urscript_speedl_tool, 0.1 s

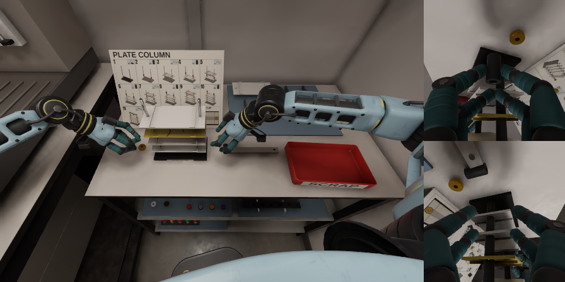R 30 468 357, -50 85 17, -30 1 -95, 45, tips 19 -31 131, 19 30 131, -19 30 131, -19 -31 131. L -262 470 349, 53 82 21, -37 0 93, 12, tips 18 13 131, 19 -15 131, -19 -5 128, -19 7 128. Base. Camera 575, 0 80 60, 100 0 0

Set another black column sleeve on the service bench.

speedl(in_tool([0.033, -0.049, 0.066, -0.25, 0.36, -0.55]), a=5) # right
rq_move(150) # right
set_thumb([0.000, 0.000, 0.000]) # right
set_index([0.000, 0.000, 0.000]) # right
set_middle([0.000, 0.000, 0.000]) # right
set_ring([0.000, 0.000, 0.000]) # right
speedl(in_tool([0.053, -0.008, 0.093, 0.00, 0.00, 0.00]), a=5) # left
rq_move(255) # left
set_thumb([0.000, 0.000, 0.000]) # left
set_index([0.000, 0.000, 0.000]) # left
set_middle([0.000, 0.000, 0.000]) # left
set_ring([0.000, 0.000, 0.000]) # left
set_base([0.000, 0.000, 0.00])
